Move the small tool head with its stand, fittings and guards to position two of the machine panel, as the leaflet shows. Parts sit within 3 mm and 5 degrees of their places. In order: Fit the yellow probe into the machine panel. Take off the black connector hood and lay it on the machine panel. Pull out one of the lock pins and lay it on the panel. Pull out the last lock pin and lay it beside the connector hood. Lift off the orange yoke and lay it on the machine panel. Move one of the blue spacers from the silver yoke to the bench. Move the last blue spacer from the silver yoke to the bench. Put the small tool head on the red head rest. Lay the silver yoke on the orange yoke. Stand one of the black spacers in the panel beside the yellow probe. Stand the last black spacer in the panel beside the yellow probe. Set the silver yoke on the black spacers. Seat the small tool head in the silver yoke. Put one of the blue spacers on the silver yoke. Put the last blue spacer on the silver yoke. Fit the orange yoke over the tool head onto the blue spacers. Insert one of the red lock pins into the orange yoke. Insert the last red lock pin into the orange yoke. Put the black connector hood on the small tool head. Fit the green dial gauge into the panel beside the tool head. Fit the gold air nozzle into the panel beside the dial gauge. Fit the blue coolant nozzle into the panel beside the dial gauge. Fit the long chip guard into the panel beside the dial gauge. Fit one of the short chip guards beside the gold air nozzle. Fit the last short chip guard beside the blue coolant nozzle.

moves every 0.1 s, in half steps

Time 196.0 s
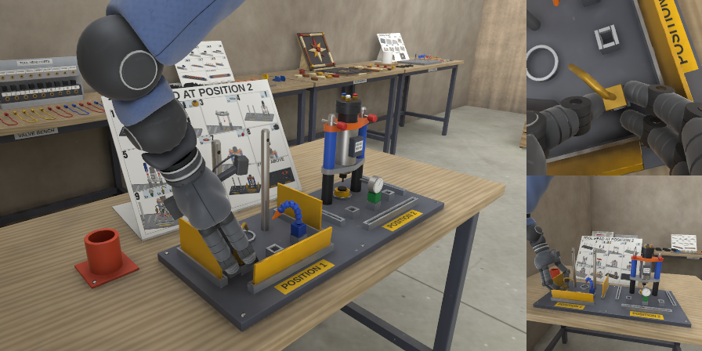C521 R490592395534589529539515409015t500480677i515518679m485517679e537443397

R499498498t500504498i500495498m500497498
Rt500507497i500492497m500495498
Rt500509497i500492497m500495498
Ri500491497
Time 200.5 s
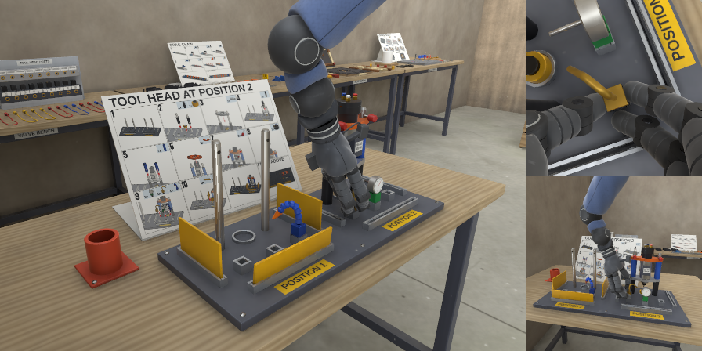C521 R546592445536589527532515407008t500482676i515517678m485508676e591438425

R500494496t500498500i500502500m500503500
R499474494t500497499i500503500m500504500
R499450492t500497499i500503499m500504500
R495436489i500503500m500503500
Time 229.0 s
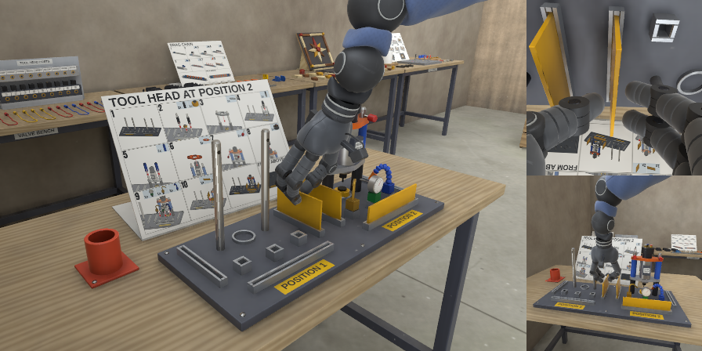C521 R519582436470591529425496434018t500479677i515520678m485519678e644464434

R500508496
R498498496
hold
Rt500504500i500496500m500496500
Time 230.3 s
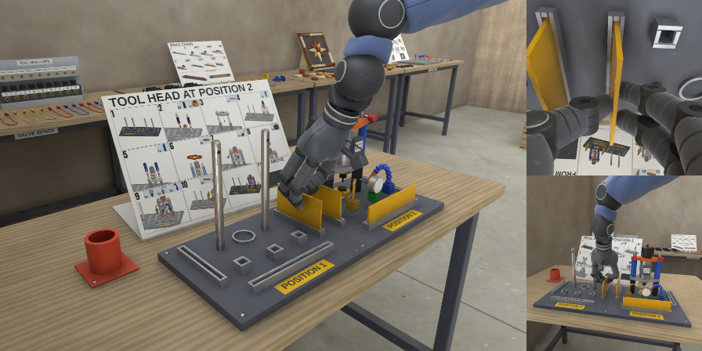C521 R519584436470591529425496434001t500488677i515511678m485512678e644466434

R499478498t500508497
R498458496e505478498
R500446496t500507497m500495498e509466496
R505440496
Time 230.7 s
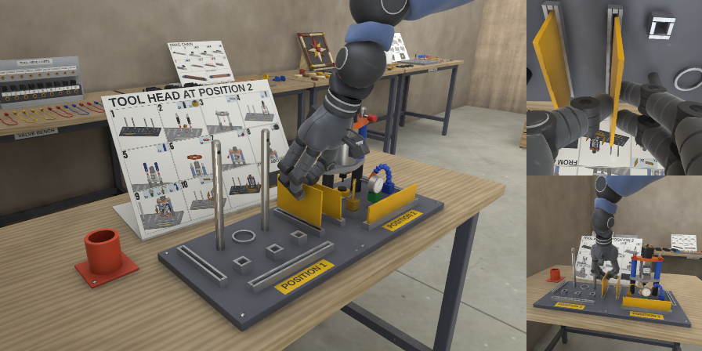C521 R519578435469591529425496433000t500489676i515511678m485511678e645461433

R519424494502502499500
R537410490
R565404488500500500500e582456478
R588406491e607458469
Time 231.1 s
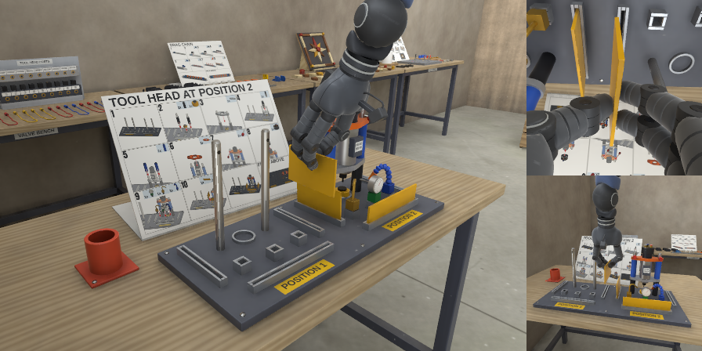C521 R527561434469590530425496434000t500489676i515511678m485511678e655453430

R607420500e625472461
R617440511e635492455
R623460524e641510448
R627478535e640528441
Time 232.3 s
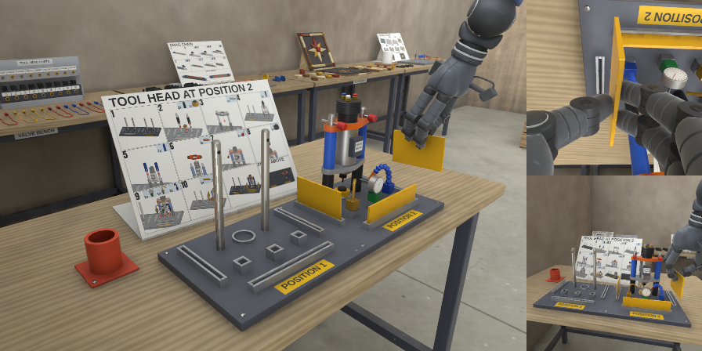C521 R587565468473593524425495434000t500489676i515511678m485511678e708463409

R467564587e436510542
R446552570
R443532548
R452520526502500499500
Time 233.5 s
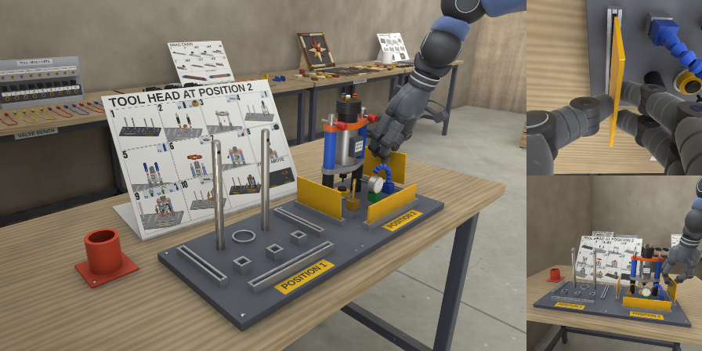C521 R575579486473593523425495434000t500489676i515511678m485511678e691465419

R497514503497498503500
R495506504
R496506500501500502500
R500508496503500503500
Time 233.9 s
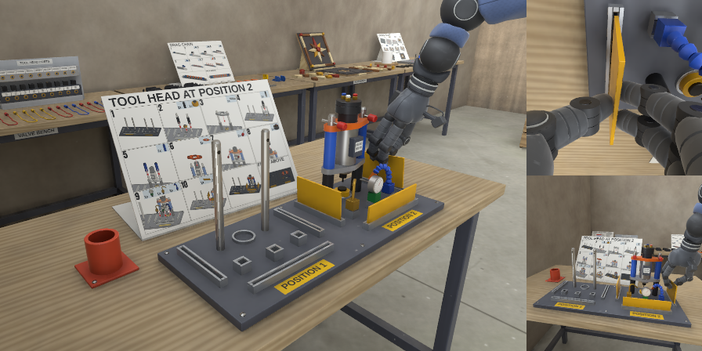C521 R574582487471593522426493433000t500489676i515511678m485511678e691467420

R505512491507500506500
R507510490510500508500
R506506493
hold
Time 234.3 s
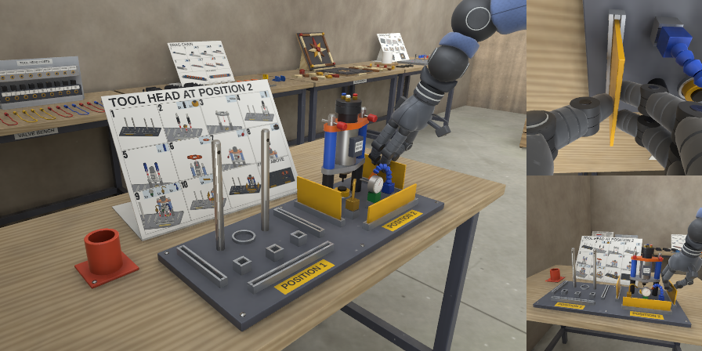C521 R575584486468591526426493433000t500489676i515511678m485511678e695469417

R497498497
hold
Rt500505498i500496498m500496498
Rt500502499i500499499m500499499
R499496498t500499500i500501500m500501500
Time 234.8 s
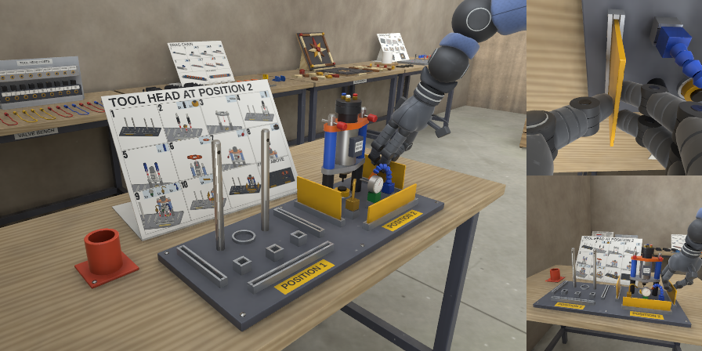C521 R575585486468591526426493433001t500488676i515511678m485512677e696470417

R499494498t500498500i500502500m500502500
R499490498t500496500i500503500m500503500
R498474496t500496500i500504500m500504500
R500456496t500488500i500512500m500512500e505484498
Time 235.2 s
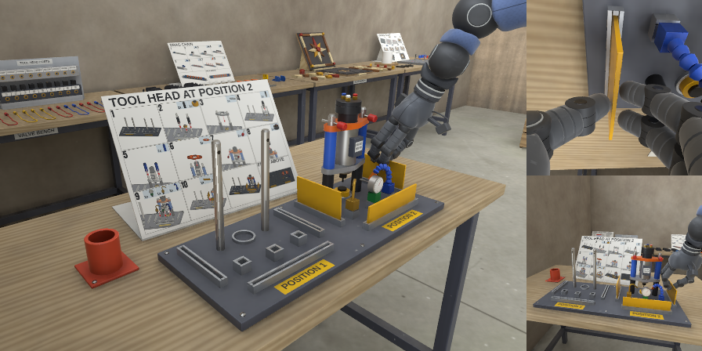C521 R575581486467591526426493433009t500484676i515515678m485516678e696469417

R507456490t500489500i500511500e512480492
R514462483t500491500e520486487
R534462469e541500475
R549440463e560490462
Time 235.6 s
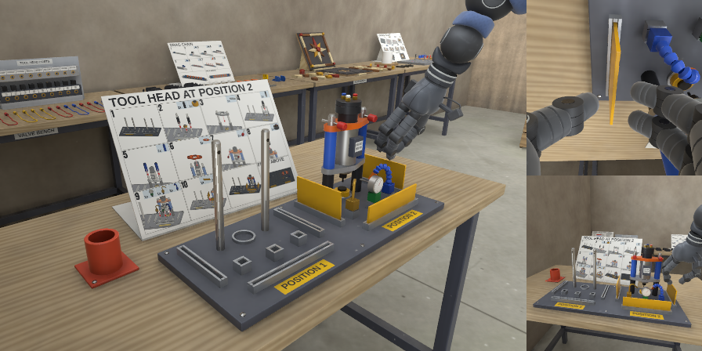C521 R580573482468591527426493433029t500473676i515525678m485525678e701466414

R556420464i500501500
R549410472
R535418480
R521442484
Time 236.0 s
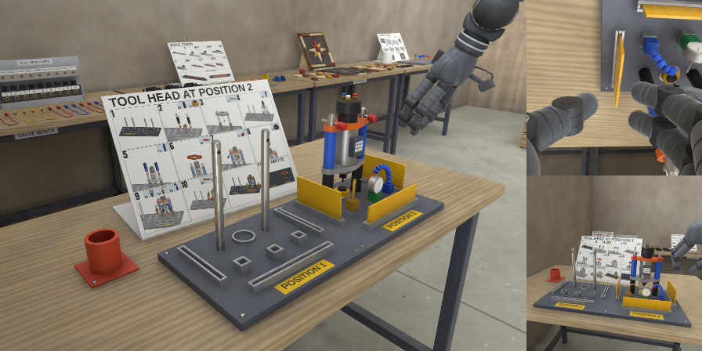C521 R590556476467591527426493433030t500473676i515525678m485525678e713463405

R511468491
hold
hold
hold
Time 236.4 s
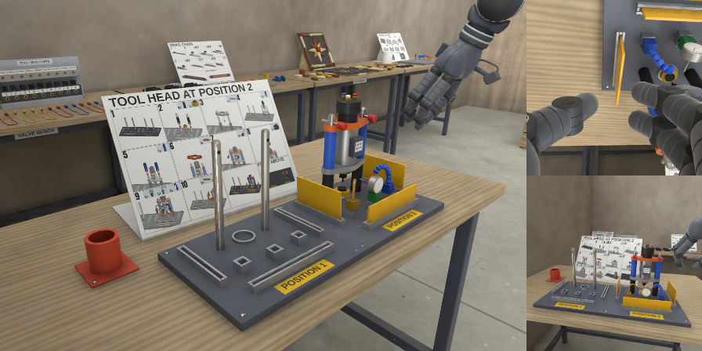C521 R591554476468591526426493433030t500473676i515525678m485525678e714463404

hold
hold
R498494496
hold
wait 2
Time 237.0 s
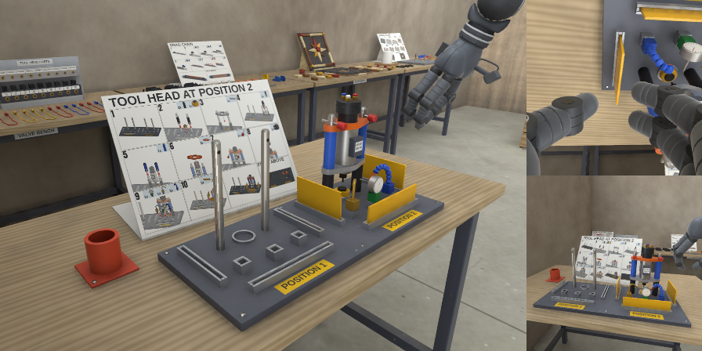C521 R591554476468591526426493433030t500473676i515525678m485525678e714462404

R484496479t500504500i500496500m500496500
R463496457e483494512
R437498434496500495500t500504500i500496500e460484529
R419500418493500490500i500499500m500499500e433476546
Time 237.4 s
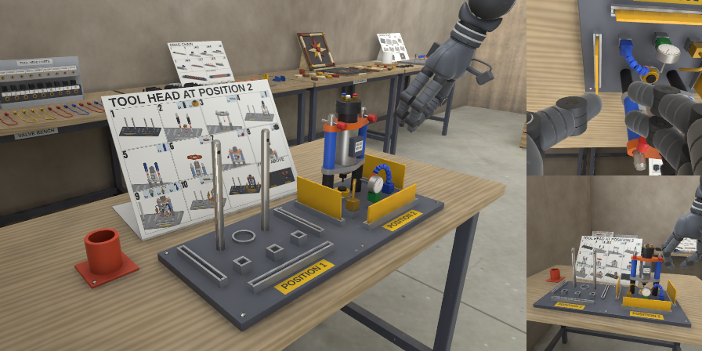C521 R581554466469592525426493433022t500477676i515522678m485522678e710460407

R405504411489500485500t500505498i500497499m500497499e405470558
R394508412486502484500t500501500i500499500m500500501e380462565
R391516418491502489500t500503500i500497500m500498500e378472559
R388524427t500504499i500496499m500496499e389488550
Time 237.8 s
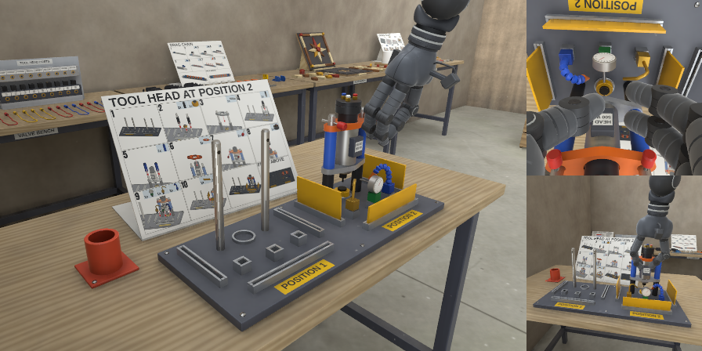C521 R560557449478596519425496434018t500480676i515519678m485520678e687453420

R386540442t500498501i500500501m500499500e385504547
R386552461t500497501i500502501m500501501e384516544
R399562484m500502501e396530536
R417566500e416536527
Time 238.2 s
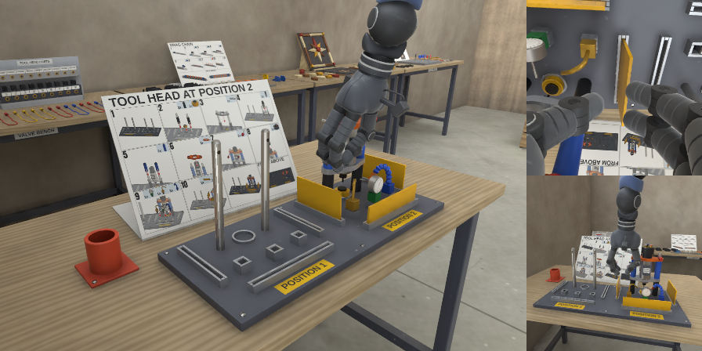C521 R538569443479596519425496434019t500479676i515520678m485520678e662455429

R449560508e448538517
R476554506e474538510
R495548502e494534505
R500542500e497532503
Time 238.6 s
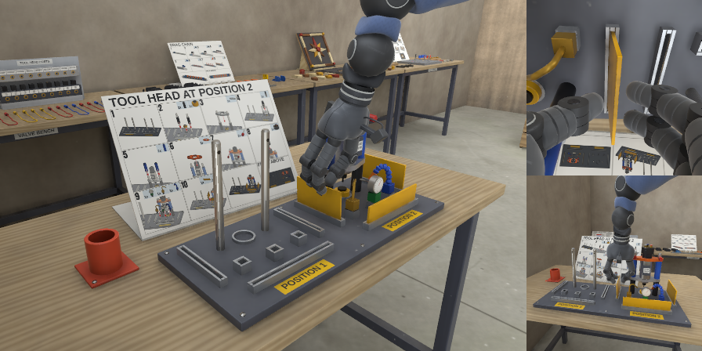C521 R533581444478596519425496434020t500478677i515520678m485520678e653461432

R499524498e501522502
R499508498e504510500
hold
hold
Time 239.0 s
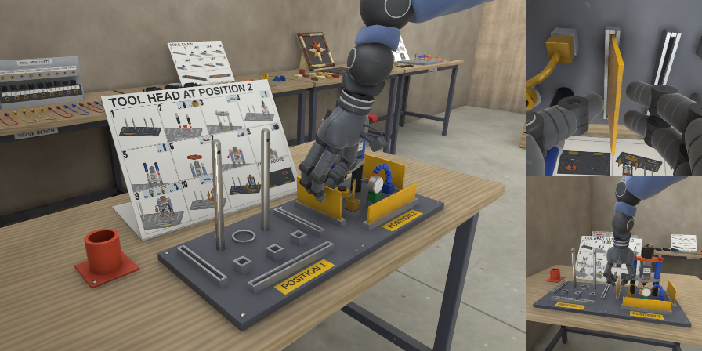C521 R532583444478596519425496434020t500478677i515520678m485520678e653463432

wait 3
R501498497
hold
hold
R499496498
hold
R499498498t500505500i500494500m500495500
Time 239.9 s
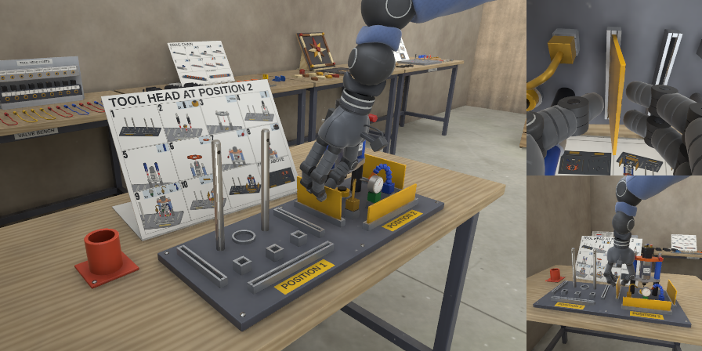C521 R533583444478596519425495434020t500478677i515520678m485520678e654463432

R500500500500498500500
Rt500505500i500494500m500495500
Rt500505500i500494500m500495500
R501496497t500505500i500494500m500495500
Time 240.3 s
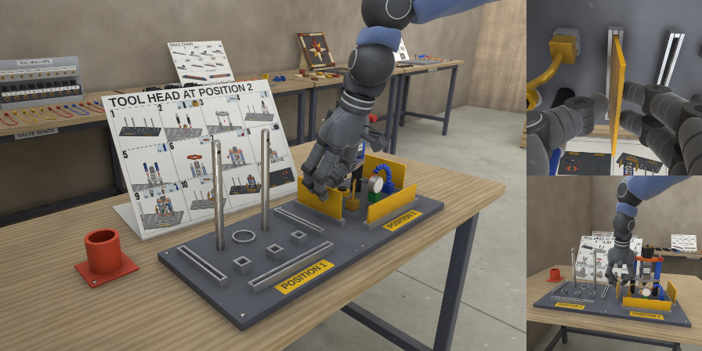C521 R533584445477596519426495433008t500484677i515514678m485515678e654464432

Rt500505500i500494500m500495500
Rt500505500i500495500m500494500
Rt500501500i500498499m500499500
Rt500503498i500496498m500498499
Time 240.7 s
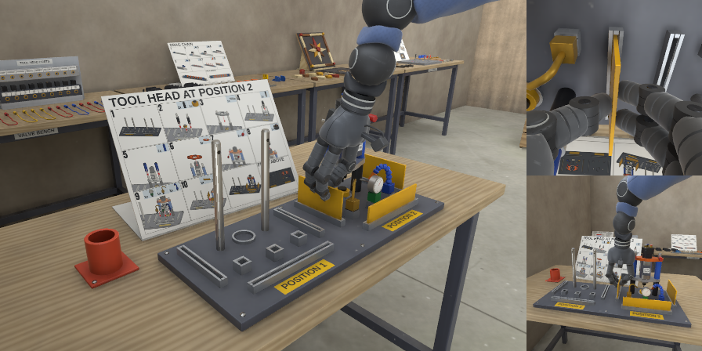C521 R533584445477596519426495433002t500487677i515510679m485511679e654463432

Rt500502499i500498499m500499499
R498496496t500501500i500500501m500500501
R498494496t500499500i500502500m500502500
Rt500497500i500503500m500503500
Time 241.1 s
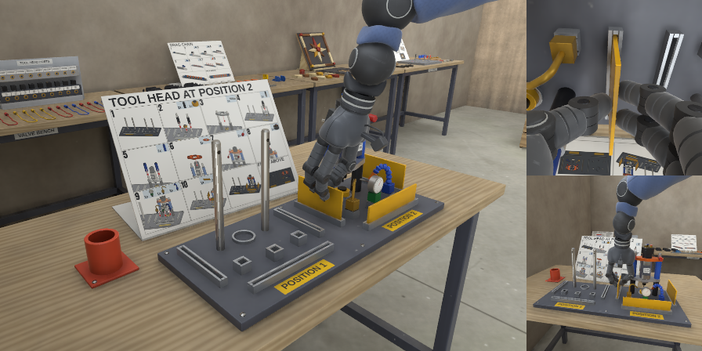C521 R533583445477596519426495433003t500486677i515512679m485512679e654463432

R502484495t500496500i500504500m500504500
R507464490t500492500i500509500m500508500
R514444483t500490499i500511499m500510499
R523432472
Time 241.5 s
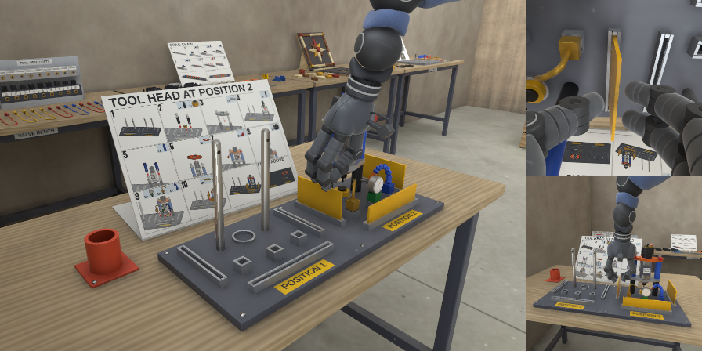C521 R535576443477595519425495433021t500477677i515521679m485521678e657461431

R534420458e539458485
R546412442499500498500t500499500i500502500
R557412431
R561420426
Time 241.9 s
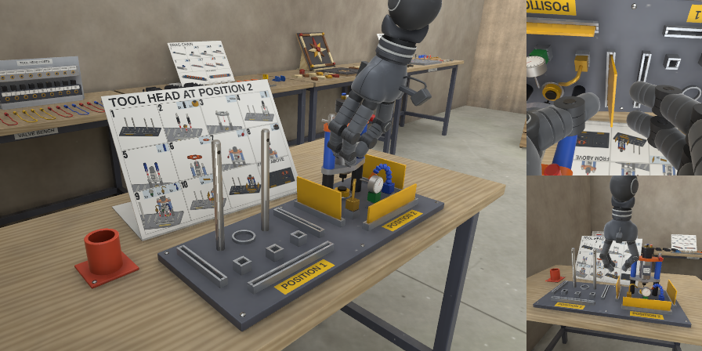C521 R545558431477595519426495433027t500475676i515524678m485524678e667452427

R556436433e557472476
R544454447e544478480
R526474466e527488488
R511488482
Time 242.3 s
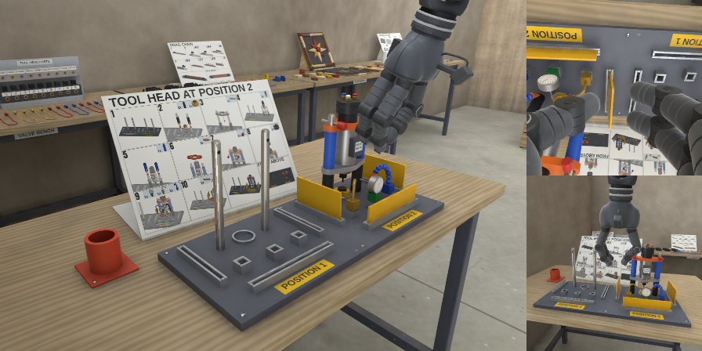C521 R554550422477595519425495433027t500475676i515524678m485524678e676447423

hold
hold
R487510510i500499500
R474526525t500503499i500497499m500498499
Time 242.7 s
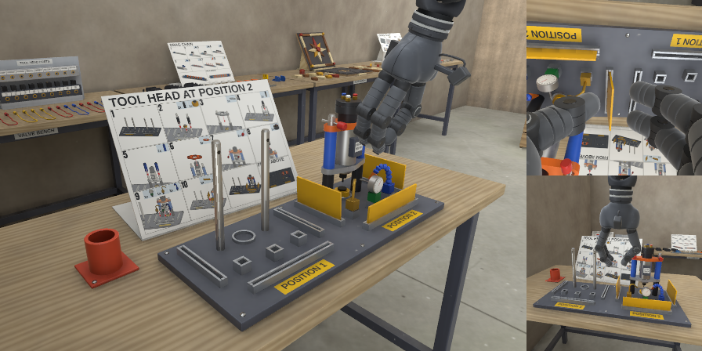C521 R552552423478596519426496433026t500475676i515523678m485524678e675447423

R455542542t500500501i500499500m500501500
R441552555t500503499i500498499m500498499e451528522
R436562562t500505499i500496499m500496500e443532524
R437570565t500499500i500501500m500499501e444542523
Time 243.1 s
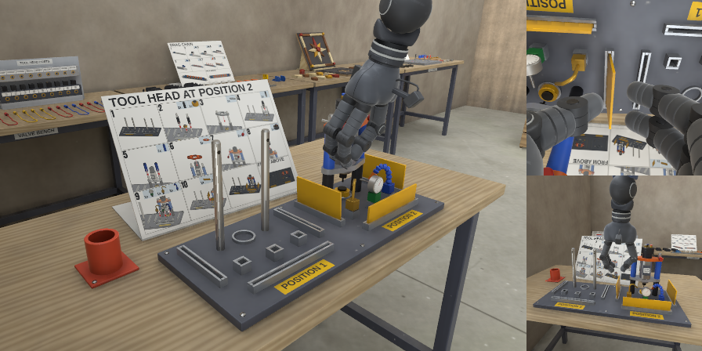C521 R540564435478596518426496433020t500479676i515520677m485521677e664452428

R449568558t500498501i500501501e455540518
R463560545
R477548526m500501500
R488542512
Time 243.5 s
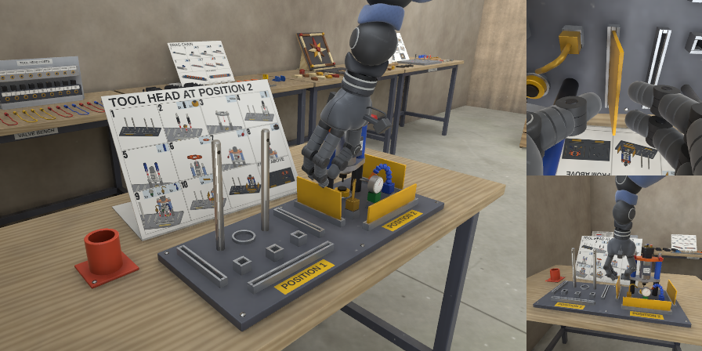C521 R533577444478596518425496434024t500476677i515522678m485522678e655459431

R495538504
R499536498
R499522498
R499508498
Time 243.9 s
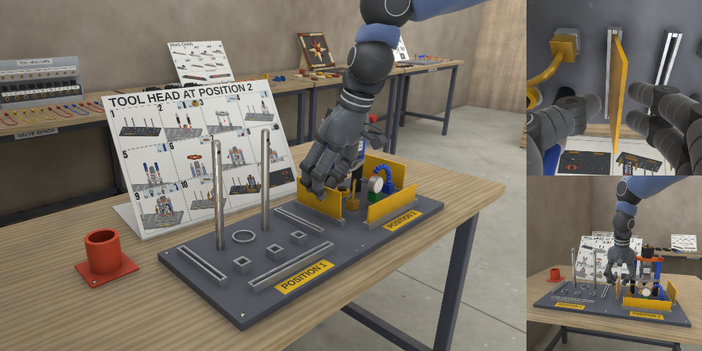C521 R533583445478596518425496433024t500476677i515522678m485523678e654463432

hold
hold
Rt500505500i500495500m500495500
R501498497i500494500
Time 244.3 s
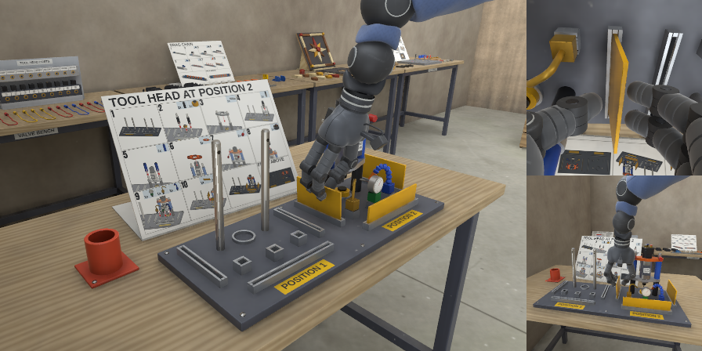C521 R533583445478596518426496433020t500478677i515520679m485521678e654464432

Rt500505500i500494500m500495500
R501498497t500505500i500495500m500495500
Rt500503499i500497499m500497499
Rt500503500m500497500
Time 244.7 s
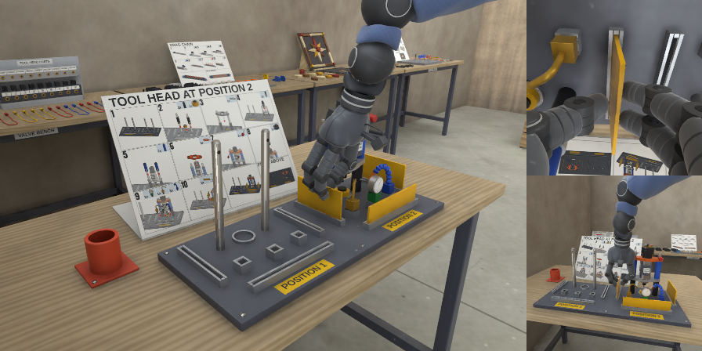C521 R533583445478596518425496433009t500484676i515514678m485515678e654464432

Rt500503499i500497499m500498499
Rt500501500i500499500m500499500
hold
Ri500501501
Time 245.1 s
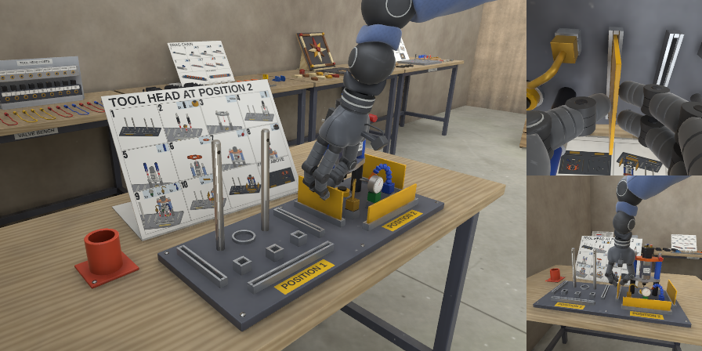C521 R533583445478596518425496433006t500485676i515513678m485514678e654464432

hold
hold
Rt500491501i500509500m500509501
R501496497t500488500i500511499m500511500
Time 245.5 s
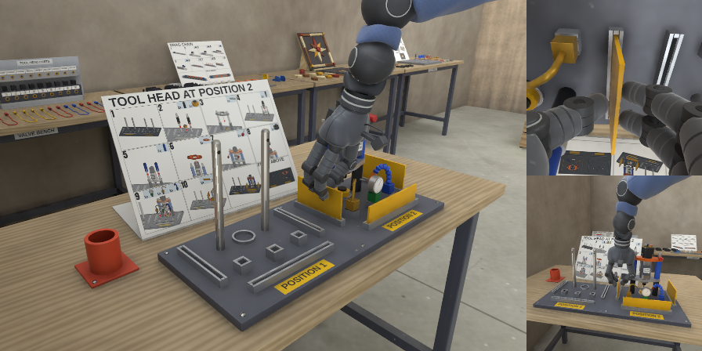C521 R533583445478596518425496433015t500481677i515518678m485518678e654464432

R501494497i500510500
Rt500495500m500505500
R499494498
R499494498i500501500
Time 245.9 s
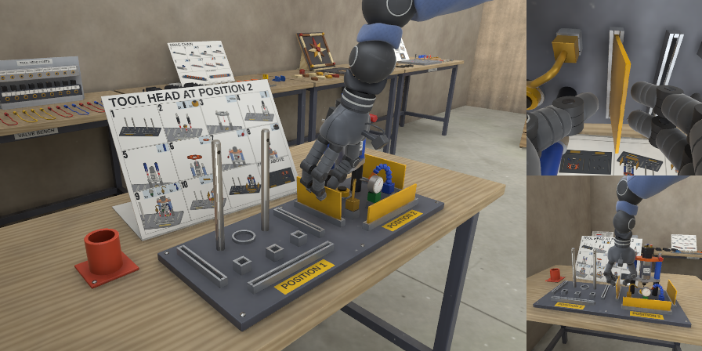C521 R533583445478596518426496433030t500473677i515525678m485525678e654464432

R500486496
R501478493
R503470492e507482497
R505468491
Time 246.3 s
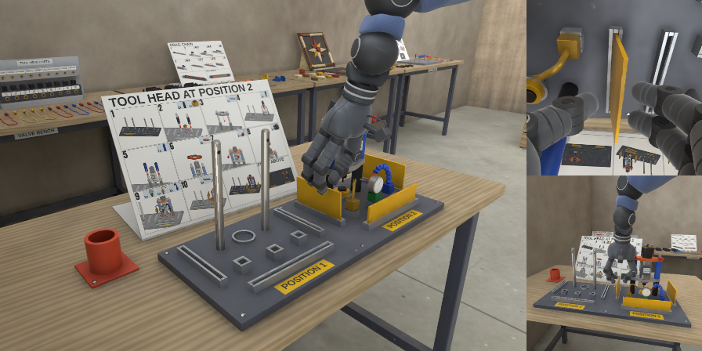C521 R534578444478596519425496433030t500473677i515525678m485525678e655461432

R509462487
R513452481
R524438470500502500500
R532424459
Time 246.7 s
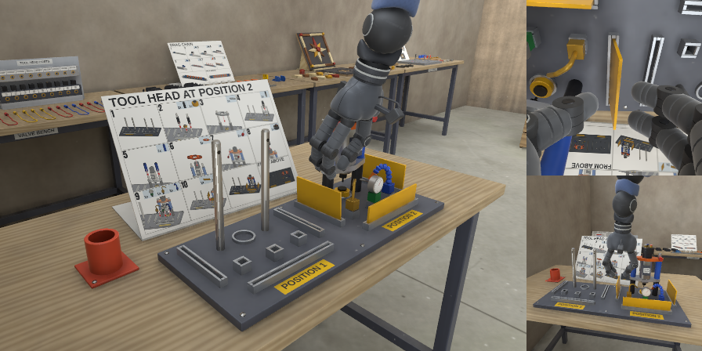C521 R538568440477596519425495434030t500473677i515525678m485525678e660457430

R544420447e553462481
R550424440e554462478
R553436437e554470478
R551446438e552480479
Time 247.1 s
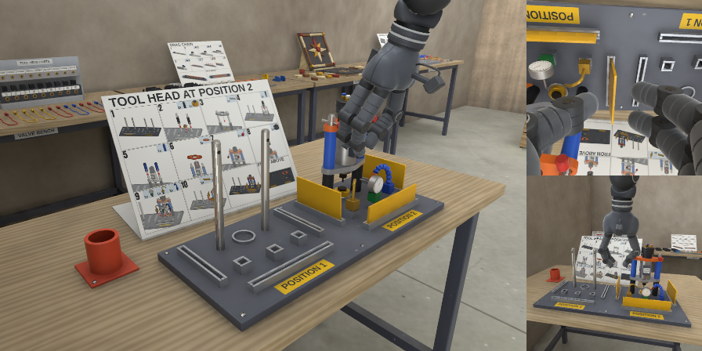C521 R548553428477595520425495434030t500473677i515525678m485525678e671449426

R542458448e546486481
R530470460e531492486
R514484478
hold
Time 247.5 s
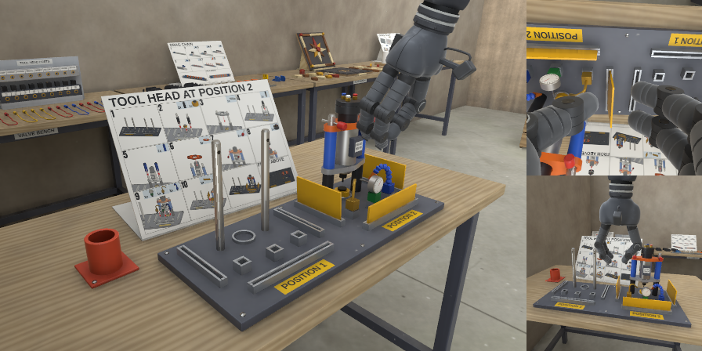C521 R554548422477595519425495434030t500473677i515525678m485525678e677446423

hold
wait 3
R500496496
hold
hold
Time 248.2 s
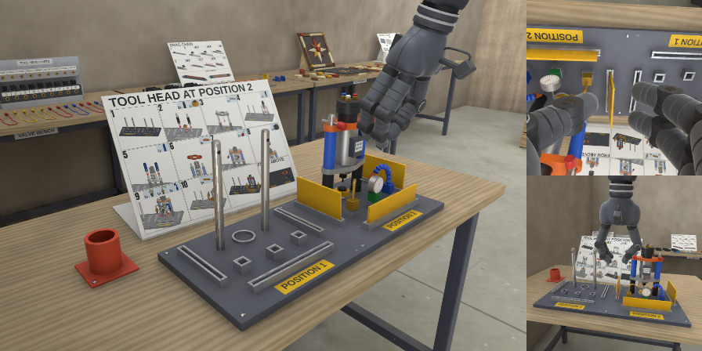C521 R554548422478596519425495434030t500473677i515525678m485525678e677446423

R498498496
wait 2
R488512508t500502499i500498499m500498499
R475530522t500508497i500493498m500494498
R457550541500504500500t500502500i500498500m500498500
